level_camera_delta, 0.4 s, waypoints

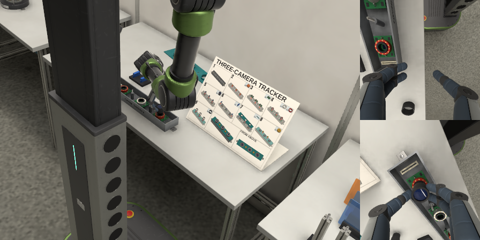R -2 1048 1362, -1 100 1, -95 -1 -31, 27, tips 0 -23 145, 12 21 147, -12 21 146. L -285 1022 1503, 0 100 0, -80 0 -60, 52, tips 0 35 145, 12 -34 146, -12 -34 147. Base. Camera 1123, 5 63 77, 100 -8 0

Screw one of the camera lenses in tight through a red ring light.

R501508503499500501485t500509497i500492497m500493498 L500500500500500500501t500500500i500500500m500500500 B500500500
